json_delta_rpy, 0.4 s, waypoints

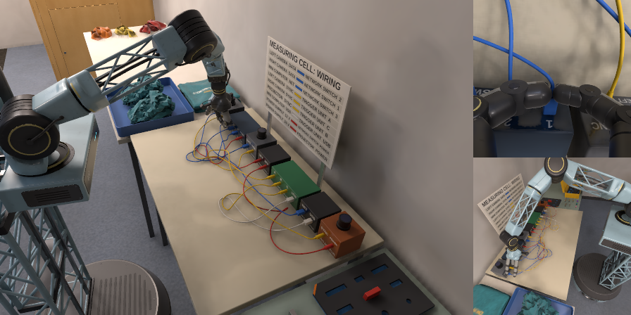R 673 501 43, 9 7 -99, -26 96 5, 0, tips 0 -13 158, 30 116 164, 0 11 160, -30 117 163. Base. Camera 413 -843 909, 19 76 -62, 97 -23 1

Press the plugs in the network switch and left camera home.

{"arm": {"position": {"x": -2.8, "y": -0.6, "z": 0.6}, "rotation": {"roll": -0.1, "pitch": 0.2, "yaw": 0.2}, "grip": 0.02, "thumb": {"thumb_x": 0.0, "thumb_y": -1.0, "thumb_z": 0.0}, "index": {"index_x": 0.0, "index_y": -1.9, "index_z": 1.7}, "middle": {"middle_x": 0.0, "middle_y": 1.0, "middle_z": 0.0}, "ring": {"ring_x": 0.0, "ring_y": 1.0, "ring_z": 0.0}}}
